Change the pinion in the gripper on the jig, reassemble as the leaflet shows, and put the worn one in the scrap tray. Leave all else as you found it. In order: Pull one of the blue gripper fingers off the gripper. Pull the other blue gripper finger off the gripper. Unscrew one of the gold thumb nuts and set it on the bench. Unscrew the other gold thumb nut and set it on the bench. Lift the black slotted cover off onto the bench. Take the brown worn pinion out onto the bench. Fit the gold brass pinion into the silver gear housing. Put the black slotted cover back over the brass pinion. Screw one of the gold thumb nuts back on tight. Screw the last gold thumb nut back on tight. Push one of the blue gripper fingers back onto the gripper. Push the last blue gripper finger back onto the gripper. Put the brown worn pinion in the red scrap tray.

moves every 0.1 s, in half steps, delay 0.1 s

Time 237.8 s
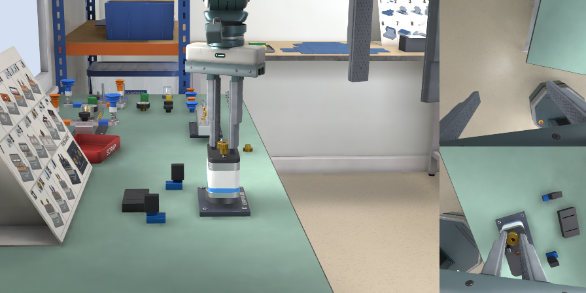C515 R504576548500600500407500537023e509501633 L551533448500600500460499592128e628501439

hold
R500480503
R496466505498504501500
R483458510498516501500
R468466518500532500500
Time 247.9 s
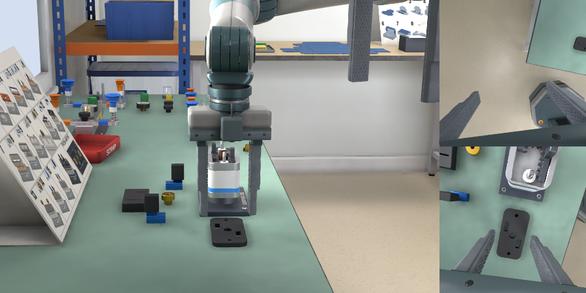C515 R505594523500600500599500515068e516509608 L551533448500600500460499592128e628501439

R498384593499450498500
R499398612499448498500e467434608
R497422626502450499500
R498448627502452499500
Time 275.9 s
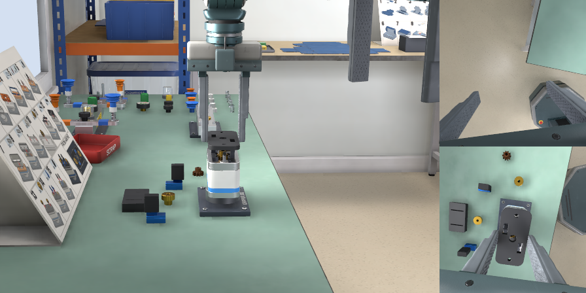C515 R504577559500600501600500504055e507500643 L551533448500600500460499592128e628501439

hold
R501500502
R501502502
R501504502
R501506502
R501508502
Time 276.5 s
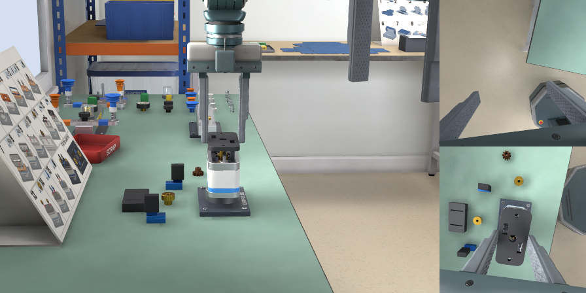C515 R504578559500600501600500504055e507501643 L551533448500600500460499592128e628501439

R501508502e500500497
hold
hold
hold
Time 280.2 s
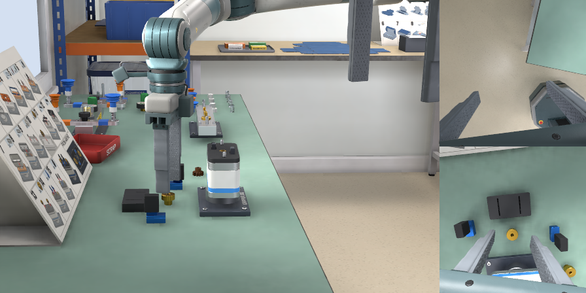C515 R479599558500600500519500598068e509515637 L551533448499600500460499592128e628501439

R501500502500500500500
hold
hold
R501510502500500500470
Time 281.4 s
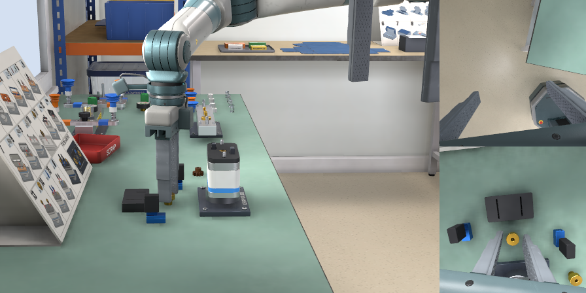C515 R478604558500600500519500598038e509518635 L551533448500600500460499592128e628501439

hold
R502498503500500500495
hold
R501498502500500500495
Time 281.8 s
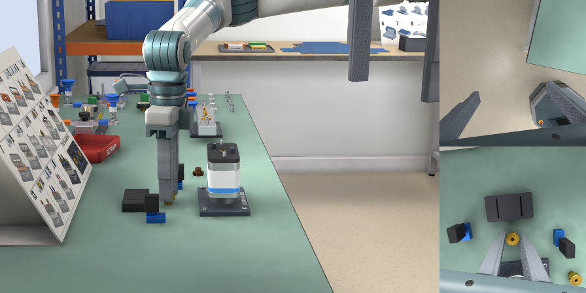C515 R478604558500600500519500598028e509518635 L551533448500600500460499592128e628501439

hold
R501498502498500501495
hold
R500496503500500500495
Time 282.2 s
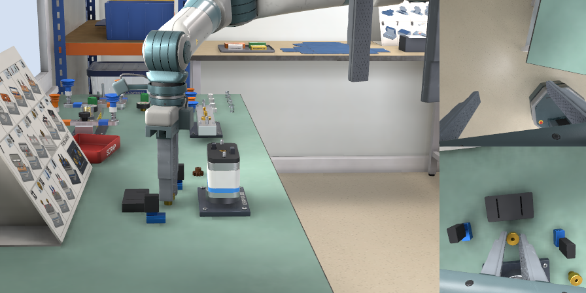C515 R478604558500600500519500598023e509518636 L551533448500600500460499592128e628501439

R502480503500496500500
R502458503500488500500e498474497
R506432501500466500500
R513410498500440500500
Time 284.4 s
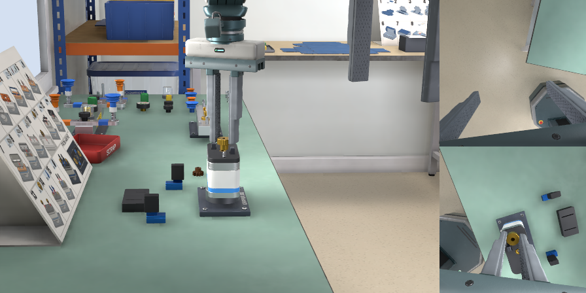C515 R504575548500600500408500538023e509501633 L551533448500600500460499592128e628501439

R502506503
R501506502
R501508502
hold
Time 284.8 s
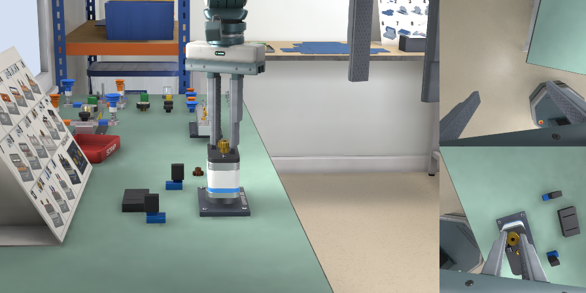C515 R504576548500600500408500538023e509502633 L551533448500600500460499592128e628501439

hold
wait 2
R501502504
R501506504
hold
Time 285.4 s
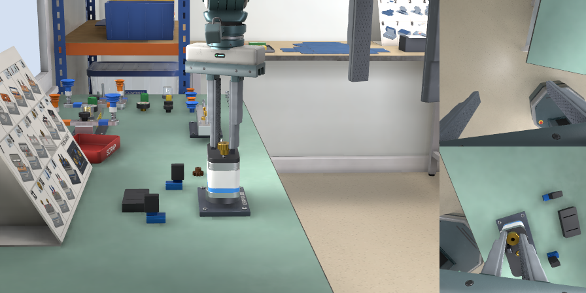C515 R504577548500600500408500538023e509503633 L551533448500600500460499592128e628501439

R501504504500508500500
R501504504500546500500e499500496
R501504504500590500500
R501504504500622500500
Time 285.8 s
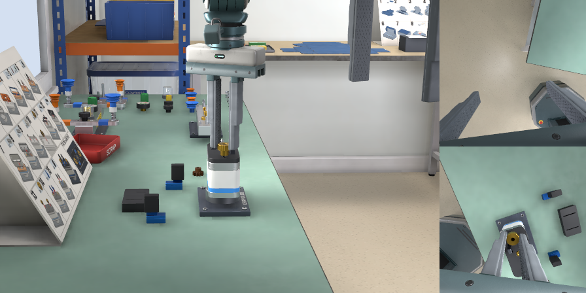C515 R504577548500600500414500550023e509502633 L551533448499600500460499592128e628500439

R500504503500638500500
R501504504500642500500
R501504504500644500500e501500494 Le494500502
R501504504500644500500
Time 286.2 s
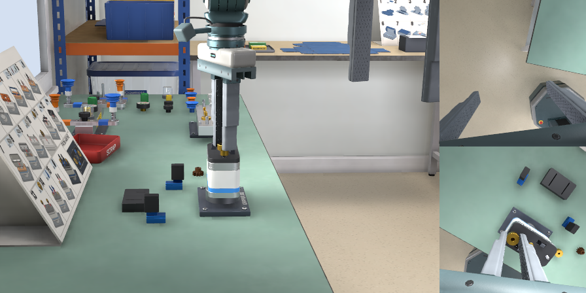C515 R504577548500600500474500596023e509502633 L551533448499600500460499592128e628500439

R501504504500644500500
R501504504500644500500
R501504504500644500500
R501504504500644500500
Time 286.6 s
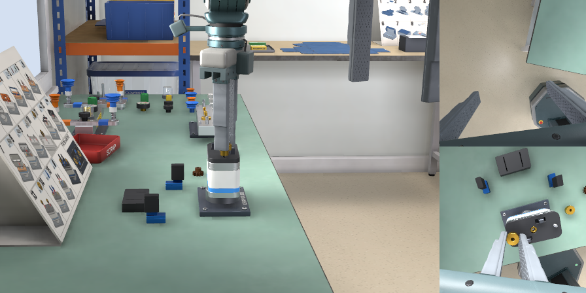C515 R504577548500600500544500590023e509501633 L551533448499600500460499592128e628500439

R501504504500644500500e500498497 Le492502503
R501502504500646500500
R502502506500646500500
R502502506500644500500
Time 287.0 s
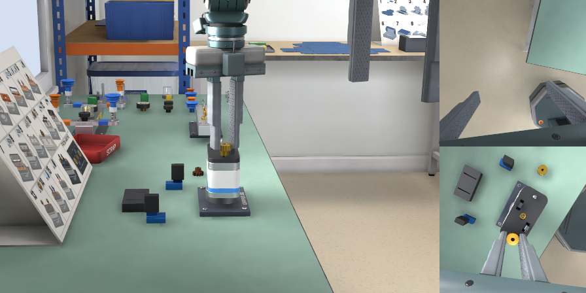C515 R504577548500600500598500517023e509501633 L551533448500600500460499592128e628501439

R502502506500644500500
R502502506500644500500
R502502506500644500500
R503502505500644500500e501500494
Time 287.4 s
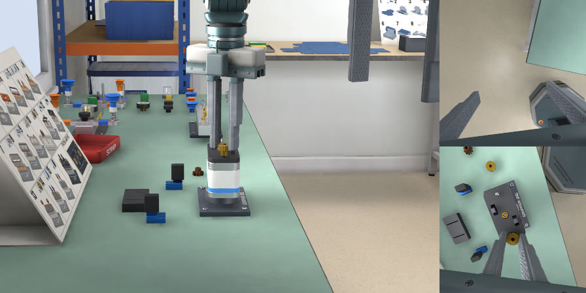C515 R504577548500600500579500439023e509501633 L551533448500600500460499592128e628501439

R503502505500644500500
R503502505500644500500
R503502505499644498500
R503502505499644498500e501494494
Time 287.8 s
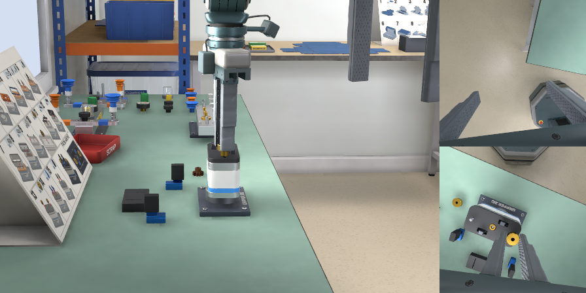C515 R504577548499600500519500402023e509500633 L551533448499600500460499592128e628500439

R502502503499644498500
R502502503500644500500
R502502503500638500500
R502502503500598500500
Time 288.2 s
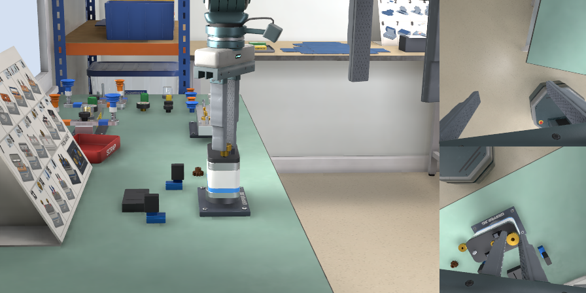C515 R504577548499600500432499426023e509498633 L551533448499600500460499592128e628501439

R502502503500554500500
hold
hold
hold
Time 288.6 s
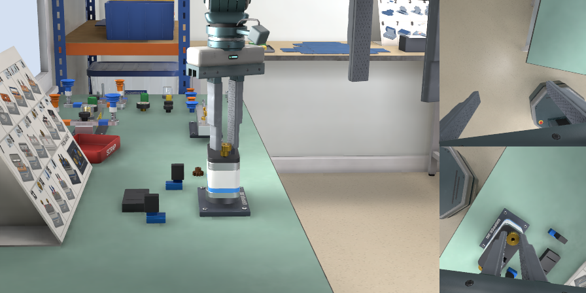C515 R504577548499600500412499452023e509498633 L551533448500600500460499592128e628501439

hold
R502502503500500500515
R502502503500500500511
hold
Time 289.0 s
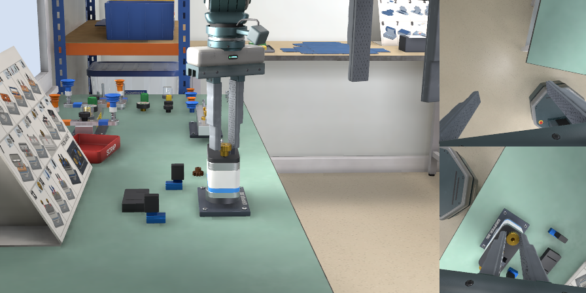C515 R504578548499600500412499453034e509498633 L551533448500600500460499592128e628501439

hold
R502498503500476500500
R502498503500432500500
R500498503500392500500
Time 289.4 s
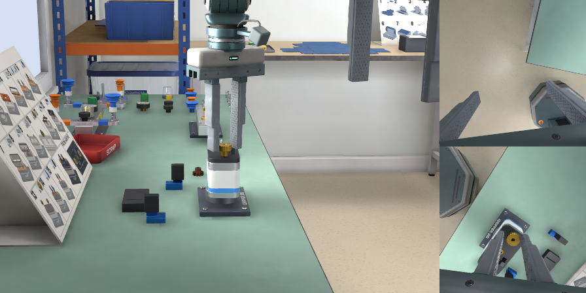C515 R504578548500600500419500441034e509499633 L551533448500600500460499592128e628501439

R500498503500368500500
R500496503500360500500
R501496502500358500500
R501498502500358500500
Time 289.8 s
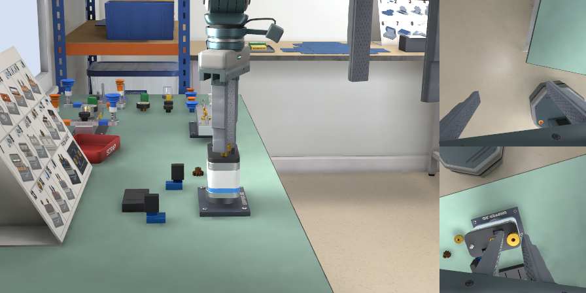C515 R504578548500600500484500401034e509500633 L551533448500600500460499592128e628501439

R501498502500358500500
R502500503500358500500
R502498503500358500500e500504497
R502498503500358500500
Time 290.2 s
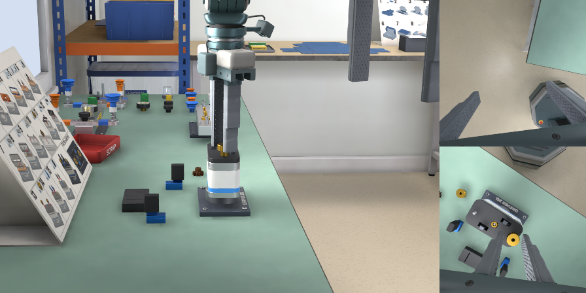C515 R504578548500600500554500416034e509501633 L551533448500600500460499592128e628501439

R501498502500358500500
R501498502500356500500
R501498502500356500500
R501498502500358500500
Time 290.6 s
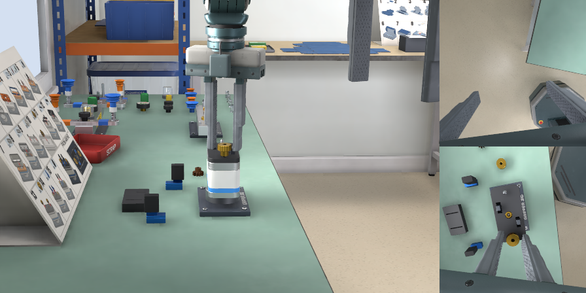C515 R504578548500600500599500483034e509501633 L551533448499600500460499592128e628501439

R501498504500358500500
R501498504500358500500e500502497
R501498504500358500500
R501498502500358500500
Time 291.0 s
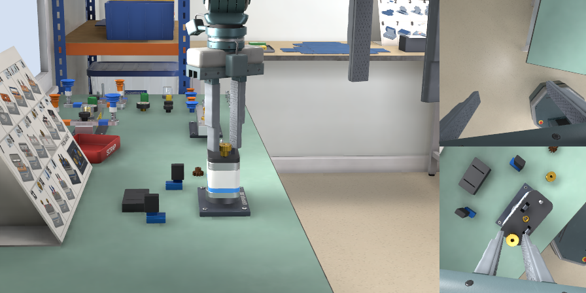C515 R504578548500600500572500569034e509502633 L551533448500600500460499592128e628500439

R501498502500356500500
R501498502500356500500
R502498503500358500500
R502498503500358500500
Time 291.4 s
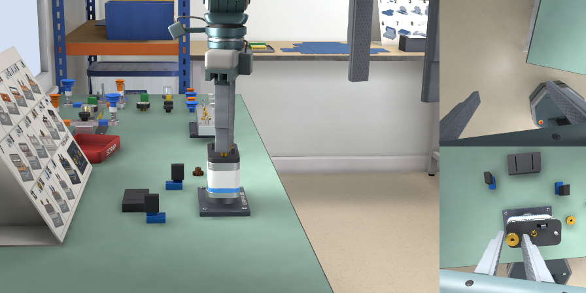C515 R504578548500600500498500600034e509502633 L551533448500600500460499592128e628501439

R502498503500358500500e501500494
R501498502500358500500
R500496503500358500500
R500498503500382500500
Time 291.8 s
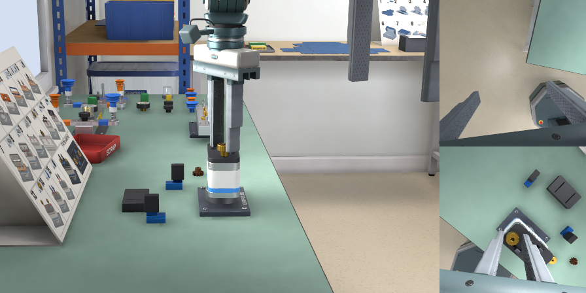C515 R504578548500600500425500566034e509502633 L551533448499600500460499592128e628500438

R501498502500426500500
R501498502
hold
hold
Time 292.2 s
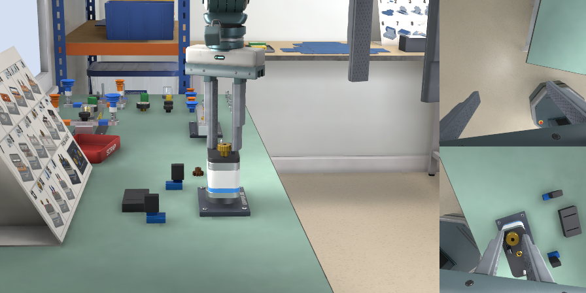C515 R504578548500600500408500539034e509502633 L551533448500600500460499592128e628500438

hold
R502498503498500501495
hold
R501498504500500500495
hold
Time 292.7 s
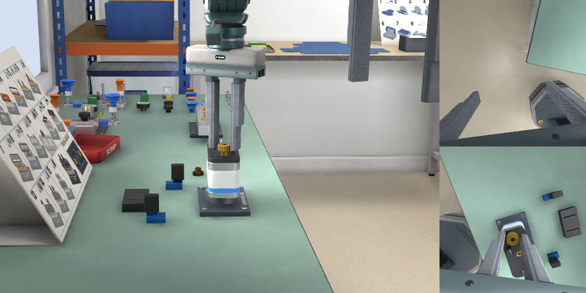C515 R504577548500600500408500538025e509502633 L551533448500600500460499592128e628500438

R500498503500500500495
hold
R501498502500508500500
R501498502500546500500
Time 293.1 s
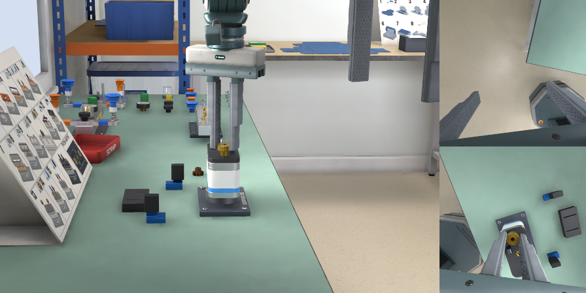C515 R504577548500600500408500538024e509502633 L551533448499600500460499592128e628500438

R501498502500590500495
R500498503498622501500
R500498503500636500500
R500498503500640500500e501496494 Le494500502
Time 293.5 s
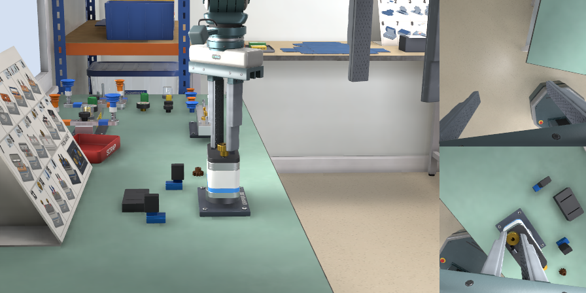C515 R504577548500600500431500572024e509503633 L551533448499600500460499592128e628500438

R500498503500642500500
R500498503501642502500
R501498504501644502500
R501498504500644500500
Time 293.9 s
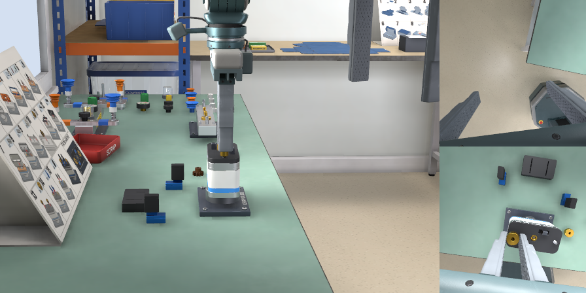C515 R504577548500600500505500600024e509502633 L551533448499600500460499592128e628500438

R501498504500644500500
R499498506500642500500e501498494
R501500504500642500500
R502500506500642500500
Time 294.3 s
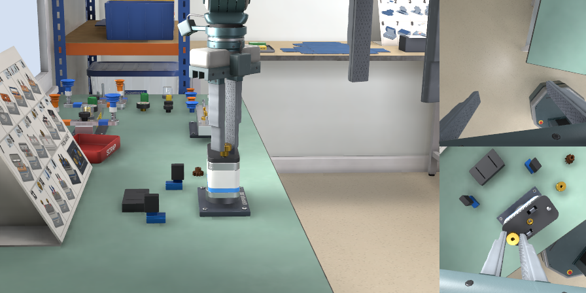C515 R504577548500600500583500555024e509501633 L551533448500600500460499592128e628500438

R502500506500642500500
R502498506500644500500
R502500506500644500500e501496494
R502500506500644500500
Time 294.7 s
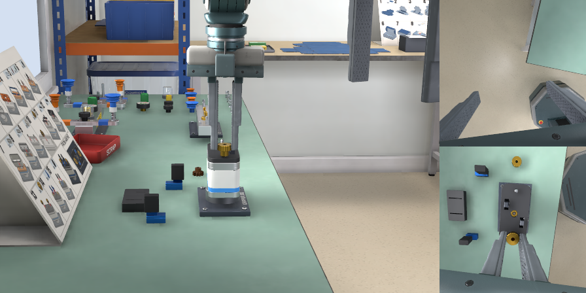C515 R504578548500600499599500486024e509501633 L551533448500600500460499592128e628500439

R502500506502642499500
R503500505502642499500
R503500505500642500500
R503500505500642500500
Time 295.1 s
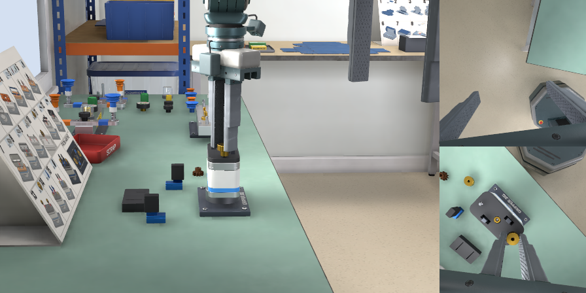C515 R504578548500600500547500412024e509500633 L551533448500600500460499592128e628500439

R503500505500642500500
R502500503499642498500e501496494
R502500503499644498500
R502500503499644498500
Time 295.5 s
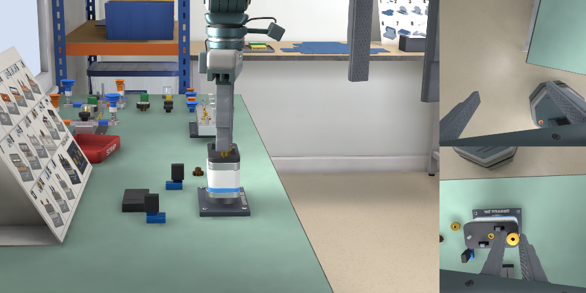C515 R504578548500600500467500406024e509499633 L551533448499600500460499592128e628500439

R502500503500636500500
R502500503500596500500
R501500502500552500500
hold
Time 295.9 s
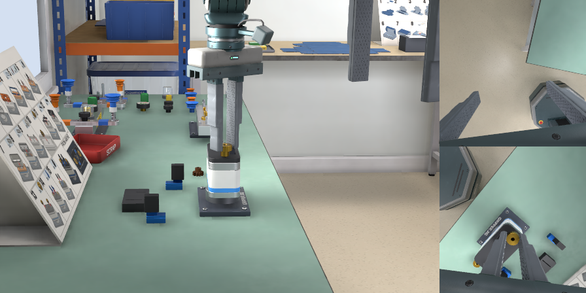C515 R504578548500600500416500446024e509499633 L551533448499600500460499592128e628500439

hold
hold
hold
R501500502500498500515
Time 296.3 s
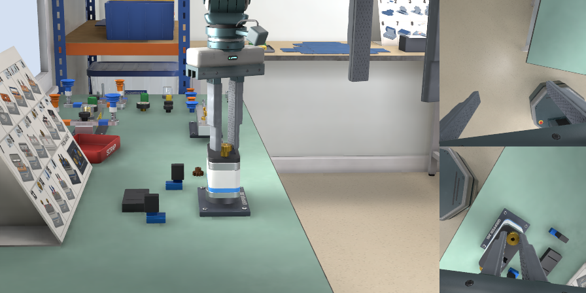C515 R504578548500600500412500453024e509499633 L551533448499600500460499592128e628500439

R501500502500498500510
hold
hold
R502496503500476500500
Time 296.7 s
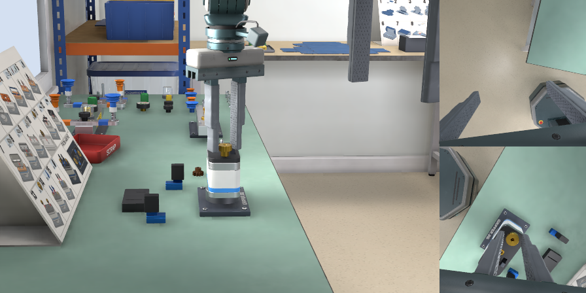C515 R504578548500600500412500453034e509499633 L551533448500600500460499592128e628500438

R502496503500432500500
R501496502500392500500
R501498502500368500500
R501498502500360500500
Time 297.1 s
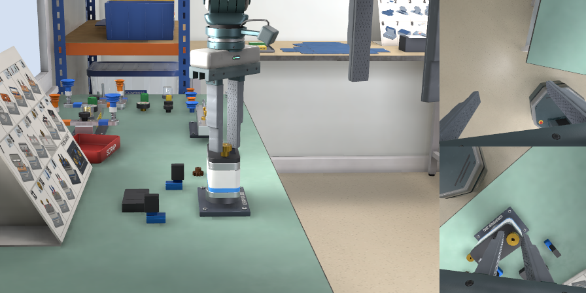C515 R504578548500600500446500416034e509500633 L551533448499600500460499592128e628500438

R502498503500358500500
R502498503500358500500
R500498503500358500500e500504497
R500500503500358500500
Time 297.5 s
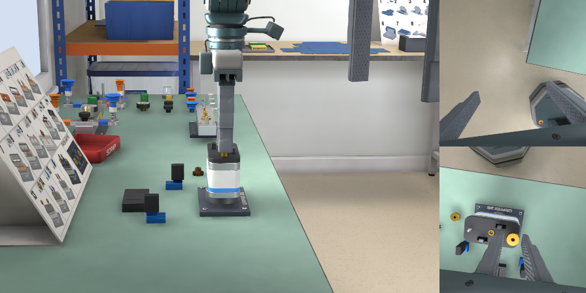C515 R504578548500600500515500401034e509500633 L551533448500600500460499592128e628500438

R501498502500358500500
R502500503500356500500
R502498503500356500500
R502498503500358500500
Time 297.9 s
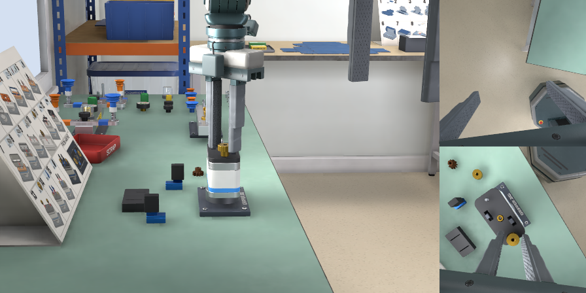C515 R504578548500600500589501454034e509501633 L551533448499600500460499592128e628500438

R501498502500358500500
R501498502500358500500
R500498503500358500500
R500498503500358500500e501500494
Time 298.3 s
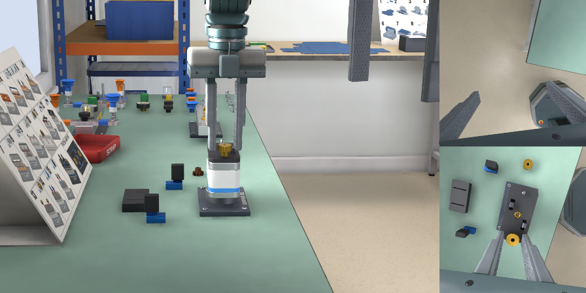C515 R504578548499600500597501524034e509502633 L551533448500600500460499592128e628500438

R501498504500356500500
R502498503500356500500
R501498502500358500500
R501498502500358500500
